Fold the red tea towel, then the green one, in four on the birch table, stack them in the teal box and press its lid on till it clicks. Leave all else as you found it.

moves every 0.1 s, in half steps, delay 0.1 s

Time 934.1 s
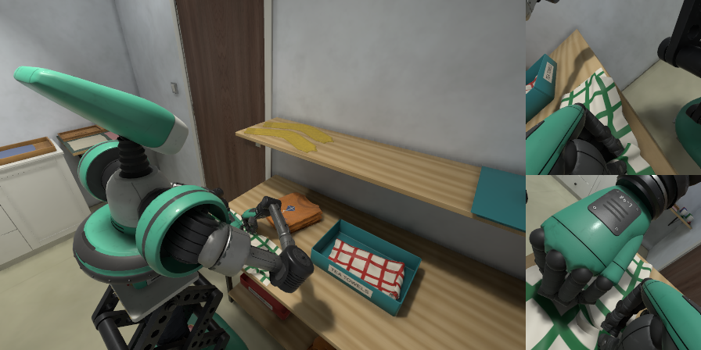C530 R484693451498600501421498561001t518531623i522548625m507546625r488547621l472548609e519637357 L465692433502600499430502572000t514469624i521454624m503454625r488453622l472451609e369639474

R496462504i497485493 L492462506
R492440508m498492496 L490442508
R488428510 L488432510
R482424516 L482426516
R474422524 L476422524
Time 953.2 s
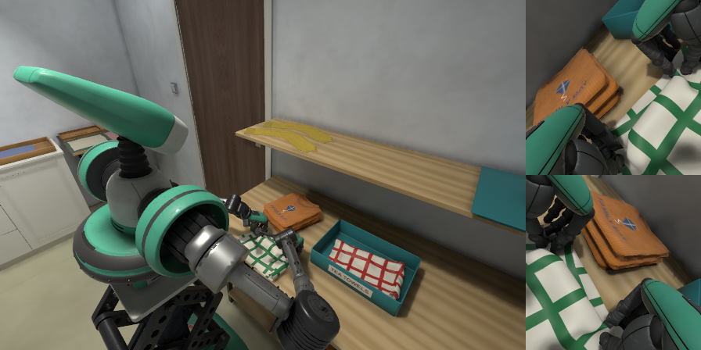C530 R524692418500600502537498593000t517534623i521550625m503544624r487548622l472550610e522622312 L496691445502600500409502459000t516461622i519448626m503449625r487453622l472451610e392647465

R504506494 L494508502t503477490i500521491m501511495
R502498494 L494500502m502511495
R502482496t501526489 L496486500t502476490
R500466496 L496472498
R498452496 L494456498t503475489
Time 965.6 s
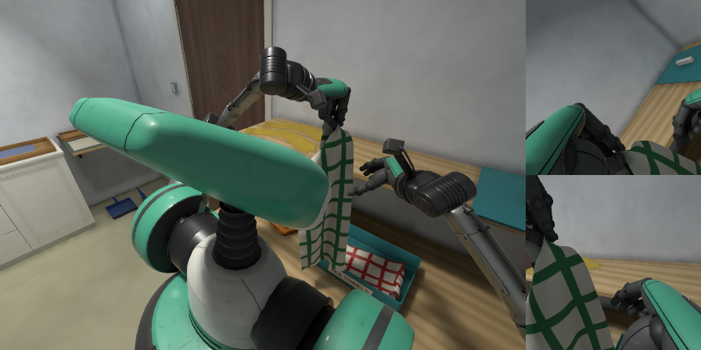C530 R561579375451567557558476578074t515502624i521591625m504592625r487591622l473589609e602610273 L545545389533586538417546467000t517461623i522448626m504452626r487453622l472451610e465563419

hold
R502500496
R508502490498498500500
R520506478496494502500
R532508466494492502500
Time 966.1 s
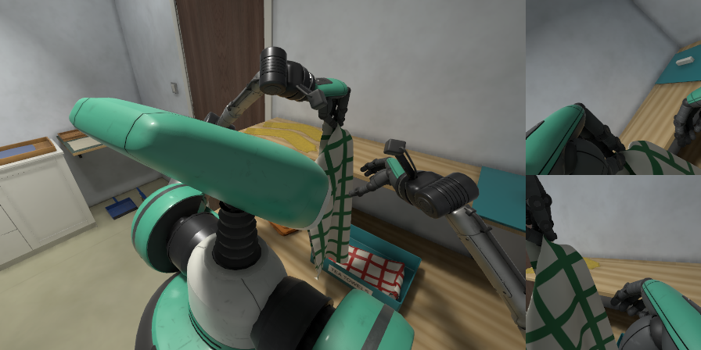C530 R562579374451567555557477579074t515502624i521591625m504592625r487591622l473589609e602610270 L545545389533586538417546467000t517461623i522448626m504452626r487453622l472451610e465563419

R545512457492490504500
R553518451492486504500
R551530449492486506500
R547544451492486508500
R541562457492486510500
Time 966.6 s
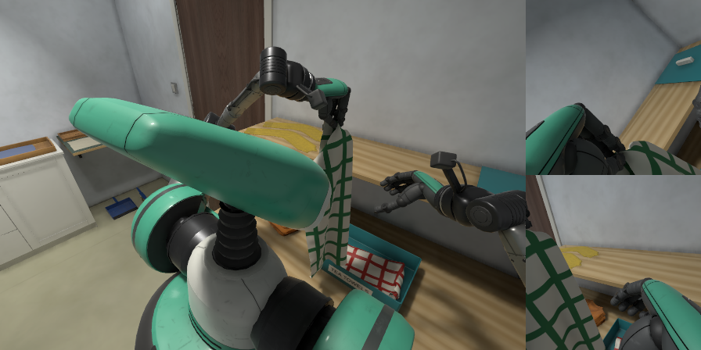C530 R574585361442568545549484586074t515502624i521591625m504592625r487591622l473589609e596612251 L545545389533586538417546467000t517461623i522448626m504452626r487453622l472451610e465563419

R537580460494486510500
R530592464494486512500
R528600468494486512500
R522602476496488512500
R514602484496490510500
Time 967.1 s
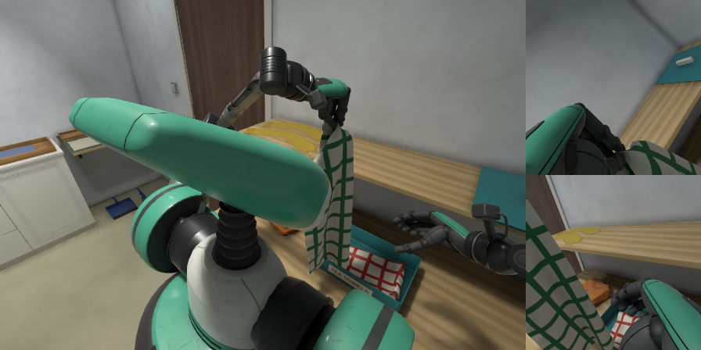C530 R583608351431563534539493592074t515502624i521591625m504592625r487591622l473589609e585627243 L545545389533587538417546467000t517461623i522448626m504452626r487453622l472451610e465563419

R506602492496492508500
R500600500498494506500
R496600506498496506500
R494600508498496506500
R494594506498496506500
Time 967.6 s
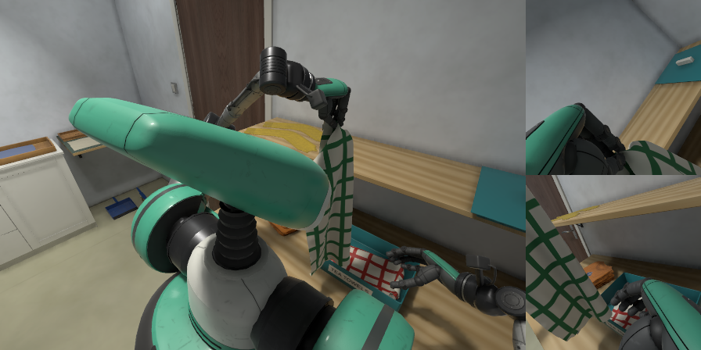C530 R583635350424558529534498594074t515502624i521591625m504592625r487591622l473589609e576638243 L545545389533586538417546467000t517461623i522448626m504452626r487453622l472451610e465563419

R496580506498496504500
R496560506
R498540504500498500500
R498522502
R498508500
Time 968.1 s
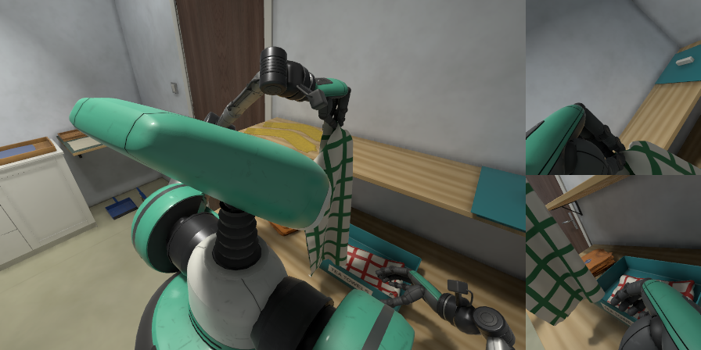C530 R582652351421556526531500595074t515502624i521591625m504592625r487591622l473589609e572643244 L545545389533586538417546467000t517461623i522448626m504452626r487453622l472451610e465563419

hold
hold
hold
hold
hold
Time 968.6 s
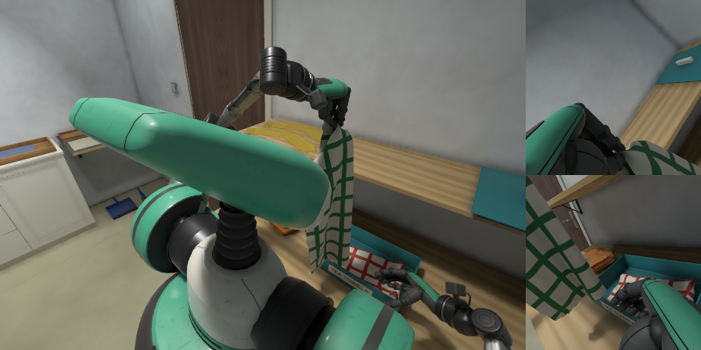C530 R582653351421556526531500595074t515502624i521591625m504592625r487591622l473589609e572643244 L545545389533586538417546467000t517461623i522448626m504452626r487453622l472451610e465563419

hold
hold
hold
hold
hold
hold
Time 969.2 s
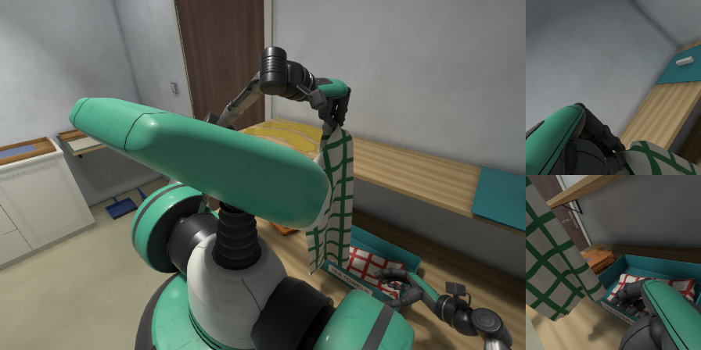C530 R582653351421556526531500595074t515502624i521591625m504592625r487591622l473589609e572643244 L545545389533586538417546467000t517461623i522448626m504452626r487453622l472451610e465563419

hold
hold
hold
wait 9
R500500506500504504500t500504500i500496500m500496500r500496500l499498500
R500502514502506508500t500510500i500491500m500490500r500495500l499496500
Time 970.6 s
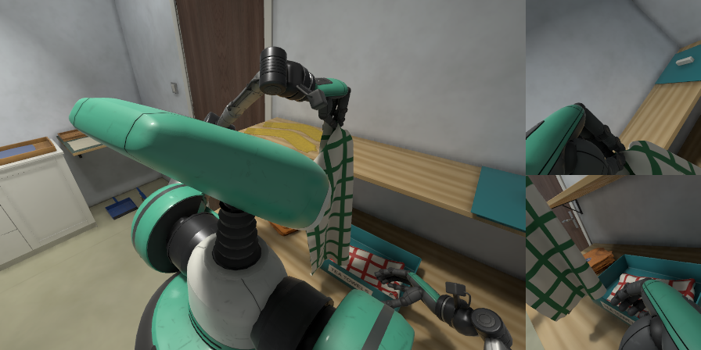C530 R582653351421556526531500595074t515502624i521591625m504592625r487591622l473589609e572643244 L545545389533586538417546467000t517461623i522448626m504452626r487453622l472451610e465563419

R498506524506510512500t500504500i500498500m500499500r500495500l499499500
R496508534510514516500t501514500i500494500m500497500r500494500l499500499
R493510544512520520500t500502500i500497500m500496500r500496500l499503498
R491512550512522524500t500506500i500496500m500496500r500496500l499501498
R489514552512522524500t501517497i500490499m500492499
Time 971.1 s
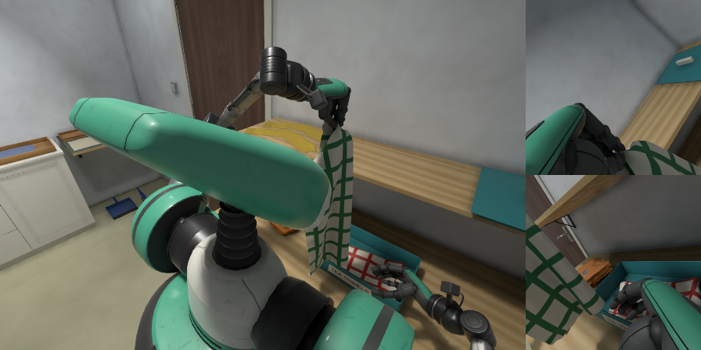C530 R581654361418542540544498590054t516514625i521583626m504583625r487583621l473583611e566650249 L545545389533586538417546467000t517461623i522448626m504452626r487453622l472451610e465563419

R491512552512522522500t500502500i500499500m500499500r500499500l500502498
R487510548510520520500t499495500l500501499
R481508546508516516500t499489501
R473506542506512512500
R467502540506508508500
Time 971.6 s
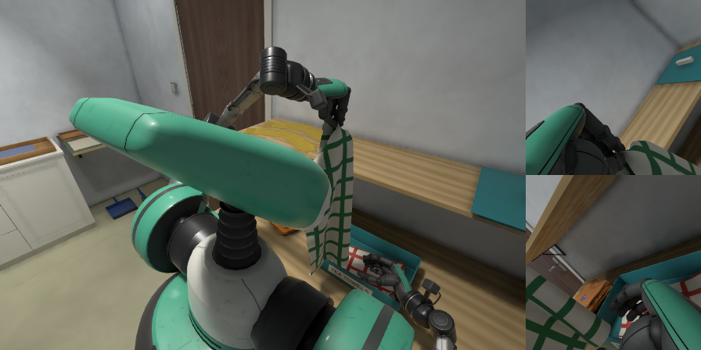C530 R577657375421522557558500581052t515514624i521581626m504581625r487582622l473584609e558657256 L545545389533586538417546467000t517461623i522448626m504452626r487453622l472451610e465563419

R466500538504506504500
R466500536
R470502532500502502500
R474502526502502502500
R482500518
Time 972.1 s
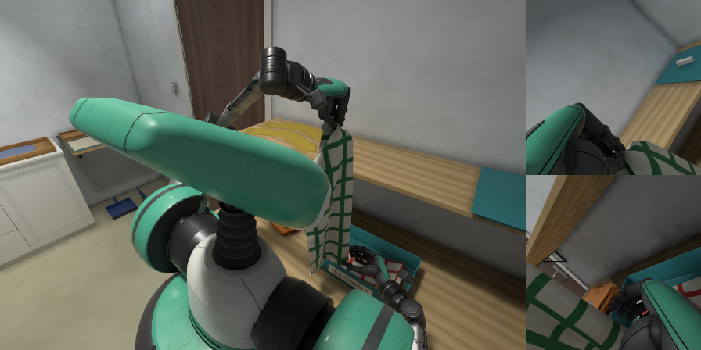C530 R569657384422518560561500579053t515513624i521581626m504582625r487582622l473584609e555660261 L545545389533586538417546467000t517461623i522448626m504452626r487453622l472451610e465563419

R486500512500502500500
hold
R498500502
hold
hold
hold
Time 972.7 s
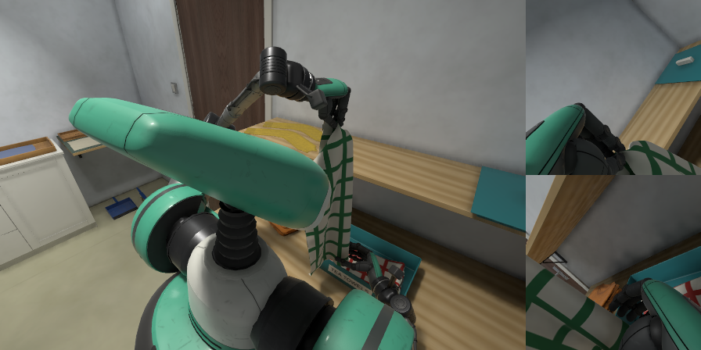C530 R566657386423517561562500579053t515513624i521581626m504582625r487582622l473584609e554660262 L545545389533586538417546467000t517461623i522448626m504452626r487453622l472451610e465563419

hold
R500500498
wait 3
Rt500506500i500495500m500495500r500495500l500494500
hold
Ri500495500m500495500r500495500l500494500
Rt500504500i500495500m500495500r500495500l500494500
Rt500504500i500494500m500495500r500495500l500494500
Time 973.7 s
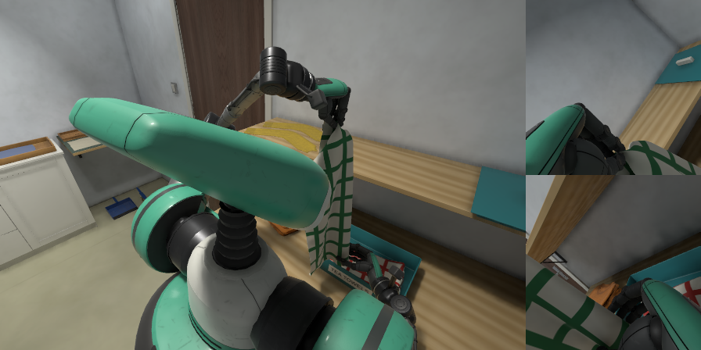C530 R566657386423517561562500579041t515519624i521575626m504575625r487576622l472576609e554660261 L545545389533586538417546467000t517461623i522448626m504452626r487453622l472451610e465563419

Rt500504500i500495500m500495500r500495500l500494500
Rt500504500i500494500m500495500r500495500l500495500
Rt500504500i500494500m500495500r500495500l500495500
Rt500504500i500494500m500495500r500495500l500495500
Rt500505500i500494500m500495500r500495500l500495500
